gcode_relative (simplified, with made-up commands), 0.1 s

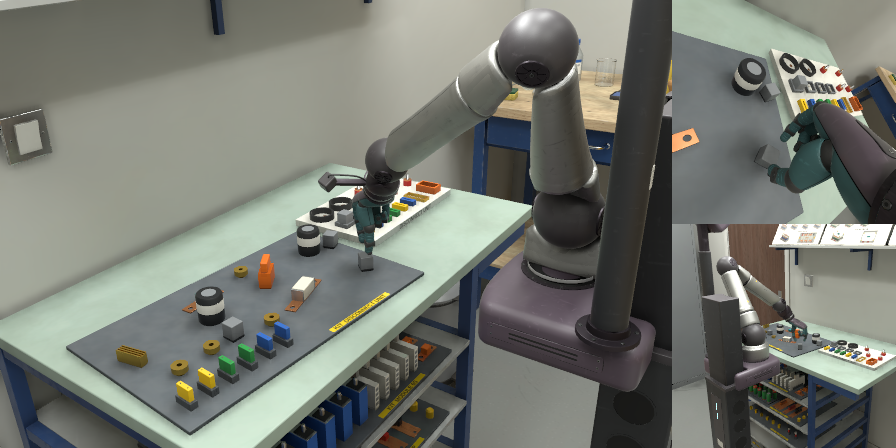R 432 61 68, 0 0 -100, 75 -66 0, 21, tips 15 22 124, 15 72 126, 6 43 74, -10 40 66, -21 39 60. Base. Camera -256 1037 654, 56 -72 -41, -80 -60 -4

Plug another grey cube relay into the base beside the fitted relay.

G91 G1 X-0.1 Y0.0 Z-2.7
